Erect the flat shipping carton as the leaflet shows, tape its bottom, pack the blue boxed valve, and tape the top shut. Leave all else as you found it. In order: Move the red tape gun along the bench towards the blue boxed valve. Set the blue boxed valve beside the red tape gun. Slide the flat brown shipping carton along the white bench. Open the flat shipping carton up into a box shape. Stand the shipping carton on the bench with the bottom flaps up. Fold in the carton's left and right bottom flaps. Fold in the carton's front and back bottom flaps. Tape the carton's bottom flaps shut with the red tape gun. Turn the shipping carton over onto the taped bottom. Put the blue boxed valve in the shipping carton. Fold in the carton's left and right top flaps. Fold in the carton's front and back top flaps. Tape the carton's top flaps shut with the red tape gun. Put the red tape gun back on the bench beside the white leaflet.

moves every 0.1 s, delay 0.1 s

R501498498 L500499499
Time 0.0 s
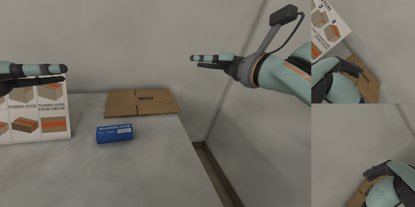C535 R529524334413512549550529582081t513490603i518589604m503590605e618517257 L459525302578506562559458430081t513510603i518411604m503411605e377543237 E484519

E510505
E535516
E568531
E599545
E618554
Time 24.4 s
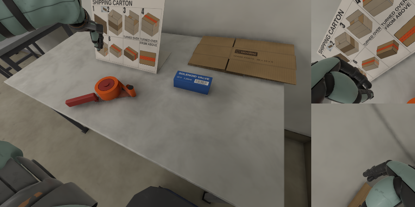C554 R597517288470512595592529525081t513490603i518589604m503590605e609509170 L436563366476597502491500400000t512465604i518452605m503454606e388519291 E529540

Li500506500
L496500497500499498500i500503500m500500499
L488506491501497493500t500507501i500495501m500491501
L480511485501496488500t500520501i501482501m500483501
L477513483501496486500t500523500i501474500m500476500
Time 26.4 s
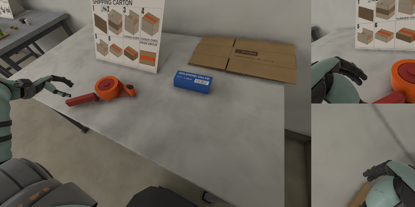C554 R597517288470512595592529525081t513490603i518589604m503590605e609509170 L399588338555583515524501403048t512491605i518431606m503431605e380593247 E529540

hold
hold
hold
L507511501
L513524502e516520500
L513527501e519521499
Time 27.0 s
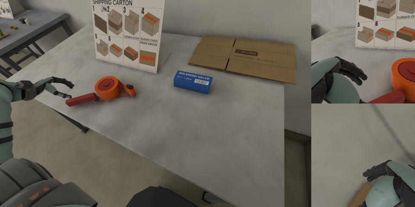C554 R597517288470512595592529525081t513490603i518589604m503590605e609509170 L400591338556582514525500403048t512491605i518431606m503431605e381595246 E529540

L511524501e516517499
L509520501e514514499
L506516500e512511499
L503508500
hold
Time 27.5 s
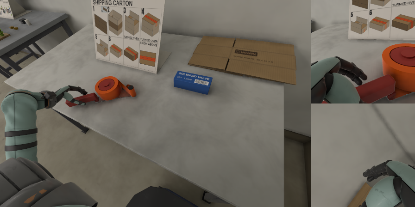C554 R597517288470512595592529525081t513490603i518589604m503590605e609509170 L405604339556582514525500403048t512491605i518431606m503431605e390605245 E529540

L500499499
Lt500498500i500502500m500503500
Lt500496500i500504500m500505500
Lm500505500
Lt500495500i500505500m500505500
Li500505500m500505500
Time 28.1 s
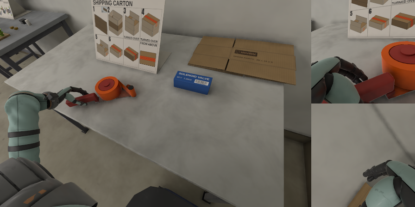C554 R597517288470512595592529525081t513490603i518589604m503590605e609509170 L406605339556582514525500403041t513488605i518434606m503435605e390605245 E529540

Lt500496500i500506500m500505500
Lt500495500i500506500m500505500
Lt500495500i500506500m500505500
Lt500495500i500507500m500505500
Lt500494500i500507500m500506500
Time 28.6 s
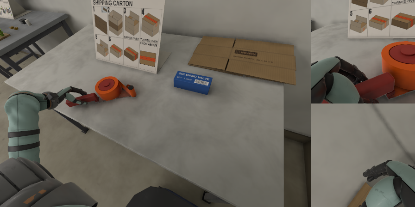C554 R597517288470512595592529525081t513490603i518589604m503590605e609509170 L406605339556582514525500403027t513482605i517442606m503442606e390605245 E529540

Lt500494500i500507500m500500499
Lt500494499i500501499
Lt500494498i500506498m500503499
Lt501482494i499514495m500508498
Lt503472489i499522492m501512497
Lt504469486i499523490m501511496
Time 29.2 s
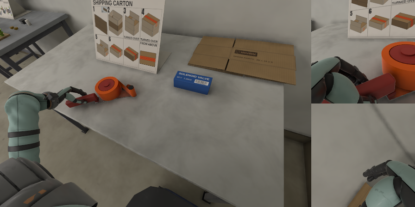C554 R597517288470512595592529525081t513490603i518589604m503590605e609509170 L406605339556582514525500403018t513477604i518447606m503446605e390605245 E529540

Lt504469486
hold
Li499522490m500510496
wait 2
L499492505500502500500
L498487512500504500500
L496488517500506500500
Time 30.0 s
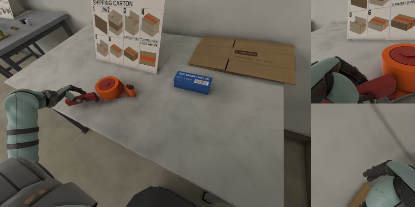C554 R597517288470512595592529525081t513490603i518589604m503590605e609509171 L405604341556582513523500403016t513476604i517448606m504448605e389604247 E529540

L494490520501507500500
L493492523501507500500
L492494524501507500500
L492495524501507500500e501492530
L492497524501507500500e503492531
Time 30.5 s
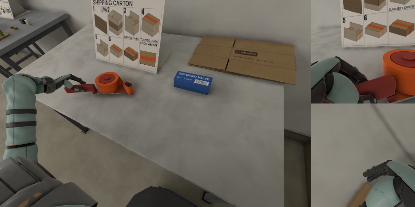C554 R597517288470512595592529525081t513490603i518589604m503590605e609509170 L402601353558582505508500400016t513475604i517447606m504447605e385598261 E529540

L493498523501507501500e503491529
L493499522501507501500
L493501519501506500500
L494503516501504500500t502471487i500524489m500511495
L495506513501503500500
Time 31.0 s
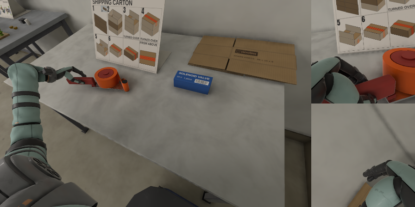C554 R597517288470512595592529525081t513490603i518589604m503590605e609509170 L398601365558582496495499400016t513475604i517447606m504447605e387592276 E529540

L496508509501502500500t502477491i500518492m500509496
L498505504501501501500t502492498i501506498m501503499
Lt502500500i501499500m501500500
L500498498t502500500i500498500m501499500
Lt502501500i500497500m500498500
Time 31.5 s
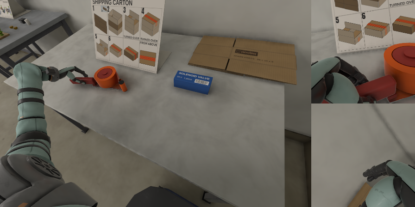C554 R597517288470512595592529525081t513490603i518589604m503590605e609509170 L396605369557582495491500400019t511478604i517447606m503446606e389590281 E529540

L500498499500500500500t502501500i500497500m500498500
Lt501504500i500493500m500494500
Lt501510500i500489500m500489500
Lt500514500i501487500m500486500
Lt500510500m500490500
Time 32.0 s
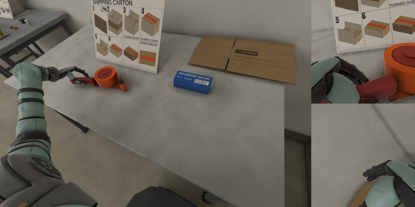C554 R597517288470512595592529525081t513490603i518589604m503590605e609509170 L396605369557582495491500400034t513484604i517437606m503438606e389590281 E529540

hold
Lt500501500
hold
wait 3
Le491491495
Le480480490
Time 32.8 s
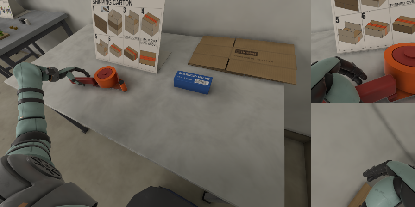C554 R597517288470512595592529525081t513490603i518589604m503590605e609509170 L396605369557582495491500400049t513492605i518430606m503430606e389590281 E529540

Le478474489
Le480472491
Le485476494
hold
hold
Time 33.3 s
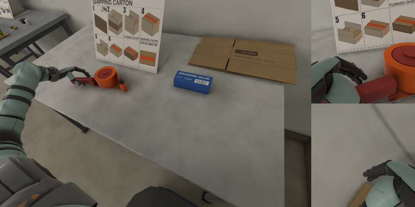C554 R597517288470512595592529525081t513490603i518589604m503590605e609509170 L396605369557582495491500400049t513492605i518430606m503430606e378577276 E529540

hold
hold
L498485499t500501500i500499500m500499500
L495473499t500503500i500497500m500497500
L494470499t500506500i500494500m500494500
L497471499t500502500i500497500m500498500
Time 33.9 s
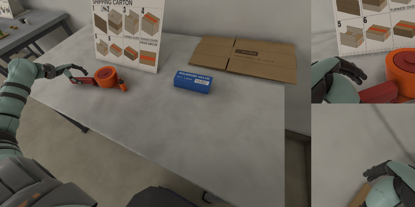C554 R597517288470512595592529525081t513490603i518589604m503590605e609509170 L395599369557582495491500400051t513492605i518429606m503429606e377574276 E529540

L514481497500501499500t500505500i500495500m500495500
L534492494499503499500
L547495493499504498500t500505500i500496500m500495500
L555495493500505497500
L558496492500505497500t500503500i500497500m500497500
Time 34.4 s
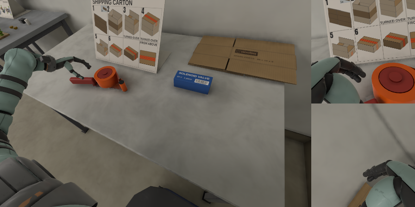C554 R597517288470512595592529525081t513490603i518589604m503590605e609509170 L407591368558581492488499401063t513499605i518423606m503423606e375570276 E529540

L559496491499505497500t500503500i500496500m500497500
L559495491499506497500t500503500
L558495492500506497500t500503500i500497500m500497500
L558495492500505497500
L559496492499505497500t500503500i500497500m500496500
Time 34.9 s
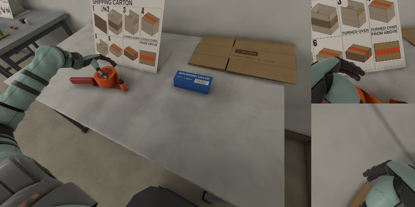C554 R597517288470512595592529525081t513490603i518589604m503590605e609509170 L439590363561578485478499402073t513503605i518418606m503418606e377569281 E529540

L558496492499505497500e516501524
L558495492500505497500t500503499i500497499m500497499e519504525
L558495492500505497500e523506527
L558495492500505497500t500502499m500498499e527510528
L559495492500505497500t500502500m500498500e532512528
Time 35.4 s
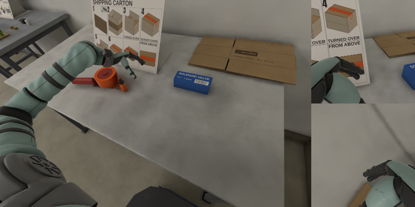C554 R597517288470512595592529525081t513490603i518589604m503590605e609509170 L472589359562575478469498405080t513507604i518414605m503414605e386570294 E529540

L559495492500505497500e536514527
L558495492500505497500e539515526
L557495492500504497500e542515524
L551495493500504497500
L542496494501504498500
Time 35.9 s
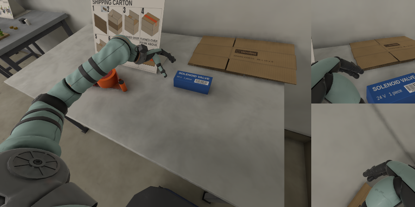C554 R597517287471512595592529525081t513490603i518589604m503590605e609509170 L504587355563572471460499408081t513509604i518413605m503412605e406576308 E529540

L524497496
L507497498500500499500
L500498499
hold
hold
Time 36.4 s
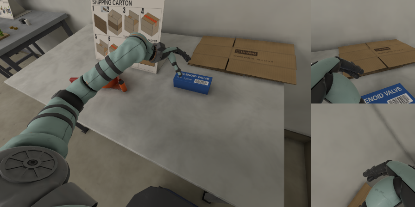C554 R597517287470512595592529525081t513490603i518589604m503590605e609509170 L515586353564571469457500410081t513509604i518413605m503412605e415578312 E529540

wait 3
L500499500
hold
L499498499
L499498499
L503506498
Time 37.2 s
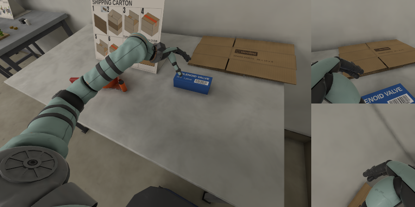C554 R597517287470512595592529525081t513490603i518589604m503590605e609509170 L516587354564571469457500410081t513509604i518413605m503412605e415579312 E529540

L510519495
L513526493500499500500
L512526493
L510523494
L508520495
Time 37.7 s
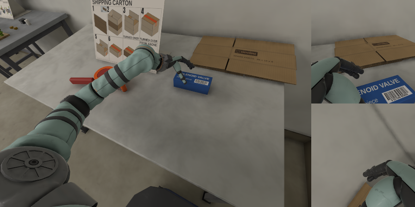C554 R597517287470512595592529525081t513490603i518589604m503590605e609509170 L521597352564571470457500410081t513509604i518413605m503412605e418585310 E529540

L505514496
hold
L500499499
hold
Lt500493501i500507501m500505500
hold
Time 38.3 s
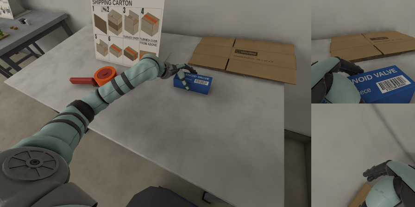C554 R597517287470512595592529525081t513490603i518589604m503590605e609509170 L523604350564571470458500409081t513509604i518413605m503412605e420589309 E529540

Lt500493500i500506500m500505500
Lt500496500i500504500m500505500
Lt500496500i500504500m500505500
Lt500495500i500505500m500505500
Lm500505500
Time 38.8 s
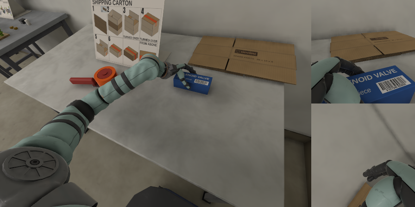C554 R597517287470512595592529525081t513490603i518589604m503590605e609509170 L523604350564571470458500409067t513500605i518422606m503420605e420589309 E529540

Lt500496500i500504500m500505500
Lt500496500i500504500m500505500
Lt500495500i500499500m500505500
Li500499500m500505500
Lt500499500m500500501
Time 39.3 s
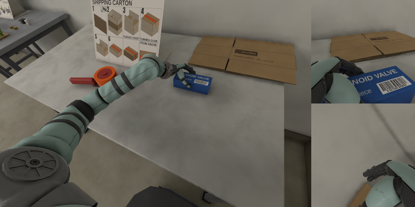C554 R597517287470512595592529525081t513490603i518589604m503590605e609509170 L523604350564571470458500409055t513494605i518426605m503427605e420589309 E529540

Lt500489500i500508500m500504500
Lt501477497i499517499m500508499
L499499499t502467493i499523497m500513498
Li499521497
Lt502467492i500523496m500514497
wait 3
L496484499
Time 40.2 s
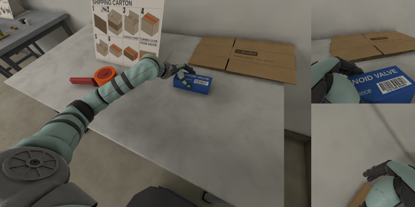C554 R597517287470512595592529525081t513490603i518589604m503590605e609509170 L523604350564571470458500409050t513491605i518429605m503428605e420589309 E529540

L492470498500499500500
L483468496
L473472495
L463478494500499499500
L457483493e464487485
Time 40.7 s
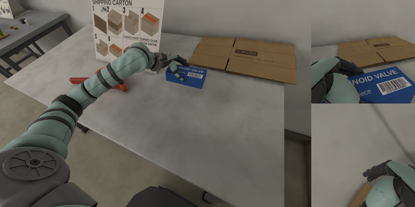C554 R597517287470512595592529525081t513490603i518589604m503590605e609510170 L514591349564571471459500409050t512491605i518429605m503428605e413582310 E529540

L454486493500499500500
L452489493t504467491
L451492492500499500500
L450494492500498500500e465486470
L450496492e469491467
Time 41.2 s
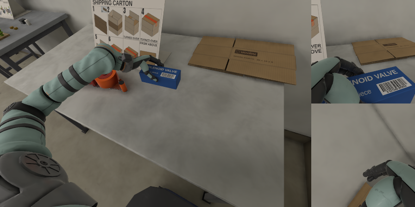C554 R597517288470512595592529525081t513490603i518589604m503590605e609510170 L491586346565571473461501408050t512491605i518429605m503428605e391572298 E529540

L450498492499499500500e474497466
L450498492499499500500
L450499492500499500500
L449499492500499501500
L449499492500499501500t505467492i499521497
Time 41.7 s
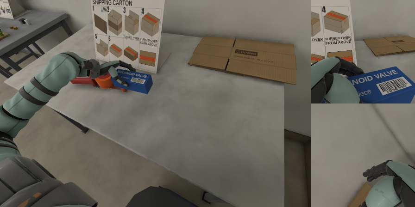C554 R597517288470512595592529525081t513490603i518589604m503590605e609509170 L460585341566570475464501407050t512491604i518429605m503428605e376571278 E529540

L450500492500499500500
L450501492499498500500
L450504492
L451507492500499500500
L451509492500499500500e500510479
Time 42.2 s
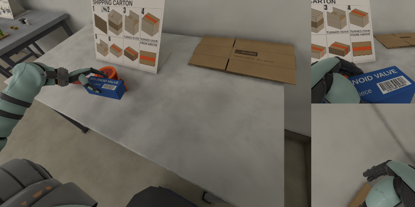C554 R597517288470512595592529525081t513490603i518589604m503590605e609509170 L433587338567571477467500406050t514491605i518429605m503429605e371575260 E529540

L451511492500498500500
L451512492
L454512492500499501500
L472507495
hold
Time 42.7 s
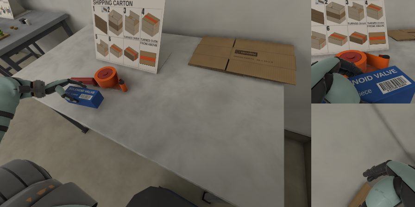C554 R597517288470512595592529525081t513490603i518589604m503590605e609509170 L408594334568570479469501405050t514491605i518429605m503429605e372578250 E529540

hold
hold
Lt502467492m501512498
L499498499
L499504499
L499513499499500500500
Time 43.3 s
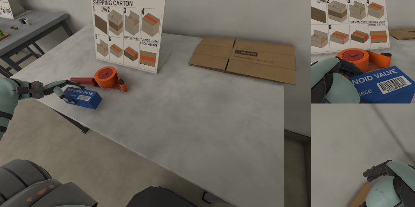C554 R597517288470512595592529525081t513490603i518589604m503590605e609509170 L407595334567571478469500405050t513491605i518429605m503429605e371578250 E529540

L499518500499500501500
L499517500
L500512499t501482498i499511499m500506499
L500504498500501500500t501500500i500501500m500501500
Lt500501500i500499500m500499500
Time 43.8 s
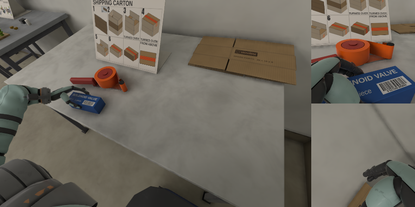C554 R597517288470512595592529525081t513490603i518589604m503590605e609509170 L407604334567571477469499405051t513492605i517429605m503428605e373582250 E529540

Lt500501500i500498500m500498500
Lt500501500i500498500m500497500
Lt501501500i500497500m500497500
Lt501509499i500492500m500492500
Lt500513499i500487500m500488500
Li500491500m500489500
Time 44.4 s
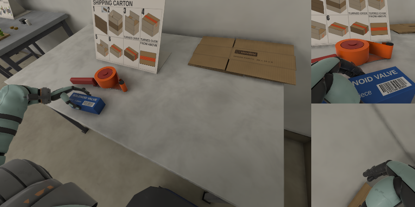C554 R597517288470512595592529525081t513490603i518589604m503590605e609509170 L406604334567571477468499405060t513496605i518424605m503424605e373582251 E529540

Lt499506500i500495500m500494500
Li500501500m500499500
Lt500499501
hold
hold
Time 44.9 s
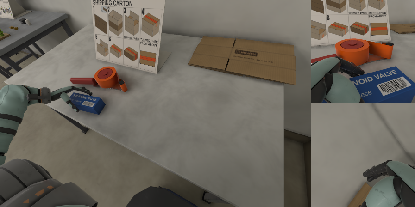C554 R597517288470512595592529525081t513490603i518589604m503590605e609509170 L406604334567571477468499405080t512508604i518415606m503414605e373582251 E529540

E491501
E467505
E436510
E412514
E406515
